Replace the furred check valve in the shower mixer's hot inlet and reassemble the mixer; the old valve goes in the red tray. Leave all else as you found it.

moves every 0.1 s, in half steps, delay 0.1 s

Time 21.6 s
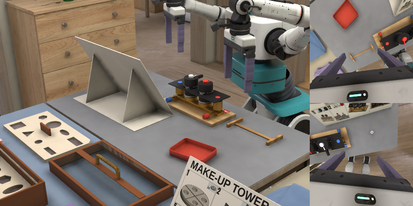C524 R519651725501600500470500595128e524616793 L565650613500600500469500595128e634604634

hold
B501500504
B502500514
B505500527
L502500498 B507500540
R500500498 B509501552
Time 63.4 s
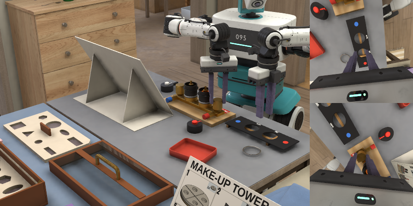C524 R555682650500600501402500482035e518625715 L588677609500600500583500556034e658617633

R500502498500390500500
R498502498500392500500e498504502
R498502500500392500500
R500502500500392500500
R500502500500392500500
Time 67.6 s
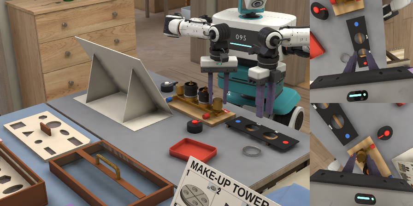C524 R555682650500600501404500528041e518625715 L588677609500600500583500555034e658617633

R498500500500608500500
R500500500500608500500
R502500500500608500500e504486502
R500500500500608500500
R500500500500608500500
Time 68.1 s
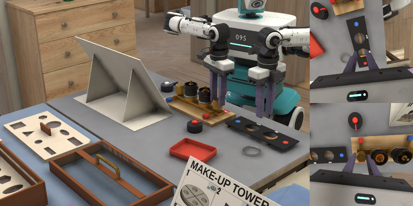C524 R554682650500600500474500597041e519621716 L588677609500600500583500556034e658617633

R500500500500608500500e504486504
R500500500500608500500
R500500500500610500500
R500500500498602500489e502486504
R500500500498564500500
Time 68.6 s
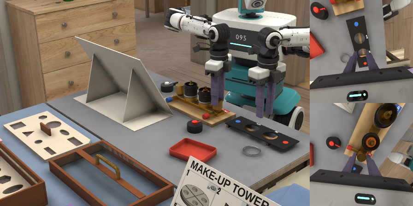C524 R554682650500600499569500573041e520618717 L588677608500600500583500556034e658617633

hold
R500500500500504500500
R500500500
hold
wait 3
R500500500500454500500
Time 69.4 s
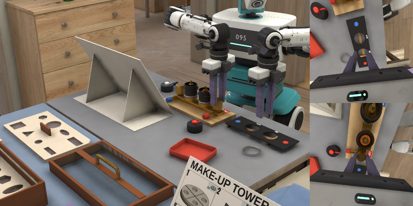C524 R554682650500600499576501565035e520618717 L588677608500600500583500556034e658617633

R500500500500408500500e496510498
R500500500500392500500
R500500500500392500500
R500500500500392500500e499512494
R500500500500392500500
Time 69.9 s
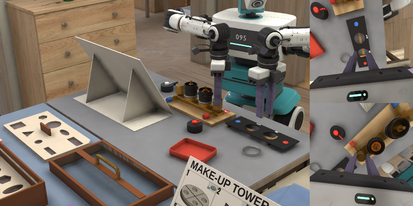C524 R554682650501600499500501600035e519621716 L588677608500600500583500556034e658617633

R500500500500392500500
R500500500500390500500e501510494
R500500500500390500500
R500500498500392500500
R500500498500392500500e500508498
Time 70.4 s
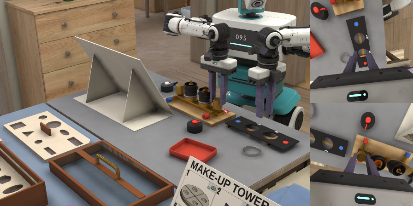C524 R555682650501600500414501551035e518625715 L588677609500600500583500556034e658617633

R500502498500392500500
R500500498500392500500
R500500498500390500500e500506498
R500500498500390500500
R500502498500392500500
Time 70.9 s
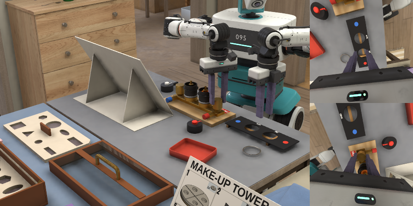C524 R555682650500600501412501452035e518627715 L588677609500600500583500555034e658617633

R500502498498392500500e498506500
R500502500498392500500
R500502500500392500500
R500502498500390500500
R500502498500390500500e500502500
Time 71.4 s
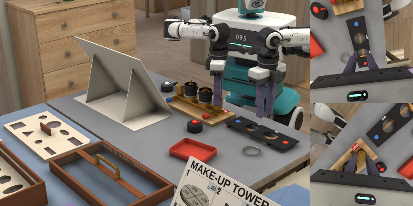C524 R554682650499600501485501401035e518629714 L588677608500600500583500556034e658617633

R500502498500392500500
R500502498500392500500
R500502498500392500500
R500502500500392500500e500504498
R500502500500390500500
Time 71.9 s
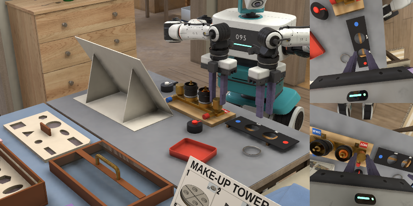C524 R554682650499600500577501437035e518630714 L588677609500600500583500555034e658617633

R500502500500390500500
R500502500500398500515e498502502
R500502500500436500506
R500502500500476500500
hold
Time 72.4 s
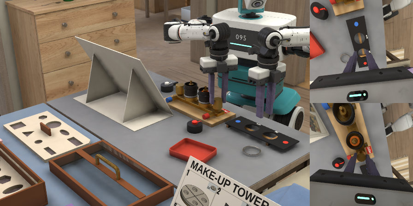C524 R554682650500600499597501522036e518631714 L588677609500600500583500556034e658617633

hold
hold
hold
hold
R500500500500546500500
R500500500500592500500
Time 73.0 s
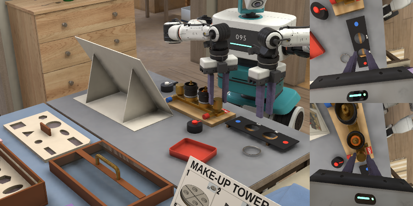C524 R554682650500600499600500509041e518631714 L588677608500600500583500556034e658617633

R502500500500608500500e500494502
R502498500500608500500
R500498500500608500500
R500502500500610500500e500496502
R500502500500610500500
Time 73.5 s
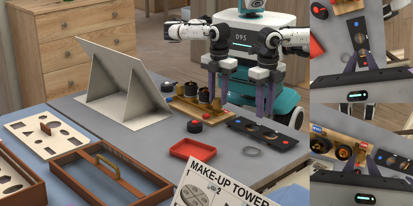C524 R554682650499600500567500426041e518630714 L588677609500600500583500556034e658617633

R500500500500608500500e500490504
R500498500500608500500
R498498500500608500500
R500500500500608500500e500492502
R500502500500608500500
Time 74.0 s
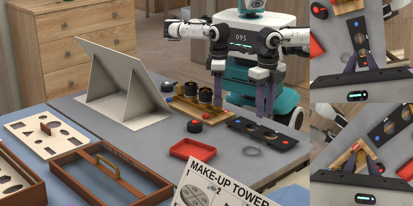C524 R554682650499600500461500408041e518628714 L588677608500600500583500555034e658617633

R500500500500608500500
R500502500500610500500e502492502
R498500500500610500500
R500498500500608500500
R500500500500608498500e500490502
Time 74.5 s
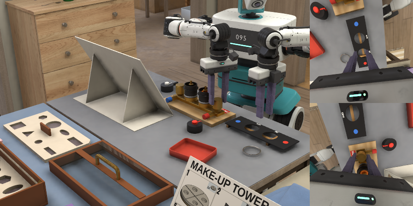C524 R555682650500600501401500487041e518626715 L588677609500600500583500556034e658617633

R500502500500608498500
R498500500500608500500
R500500500500608500500e504486502
R502500500500608500500
R500500500500608500500
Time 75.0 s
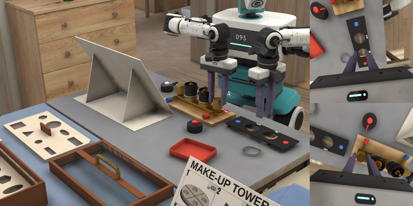C524 R555682650501600500438500578041e519623716 L588677608500600500583500556034e658617633

R500500500500608500500
R500500500500608500500e504484504
R500500502500610500500
R500498500500610500500
R500500500500608500500
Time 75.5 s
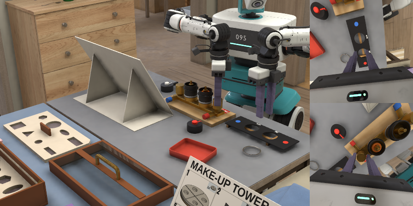C524 R554682650500600500536500593041e519620716 L588677609500600500583500556034e658617633

R502500500498600500489e504484504
R502500500498564500500
R500498500500524500500
hold
hold
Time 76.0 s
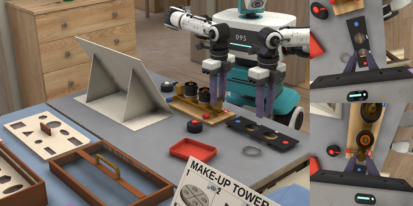C524 R554682650500600499576501565035e520618717 L588677608500600500583500556034e658617633

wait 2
R500498500
R500494500500492498500
R500494500500458498500
R500494500500422500500
R500494500500404500500e498506498
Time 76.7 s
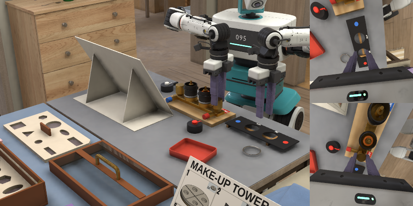C524 R554682650500600499552500585035e520619716 L588677608500600500583500556034e658617633

R500494500500402500500
R500496500500402500500
R500496500500402500500
R500496500500400500500e498508498
R500496500500400500500
